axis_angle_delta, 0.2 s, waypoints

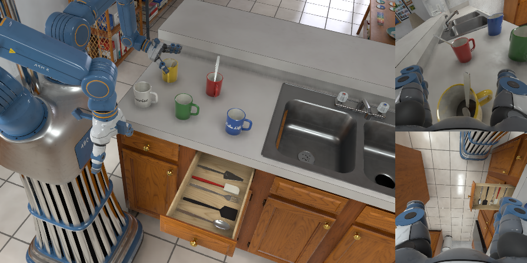R 400 -200 1286, 0 0 -100, 0 100 0, 115, tips 0 -72 116, 15 70 117, -15 70 117. L 241 601 1019, 95 5 -31, -3 -96 -26, 115, tips 0 72 116, 15 -70 118, -15 -71 117. Camera 771 -715 1975, -19 68 -71, 94 34 7

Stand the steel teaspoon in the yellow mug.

right position: 0.0 0.0 0.0
left position: -0.3 -0.1 1.2; thumb: 0.0 0.0 0.0; index: 0.0 0.0 0.0; middle: 0.0 0.0 0.0
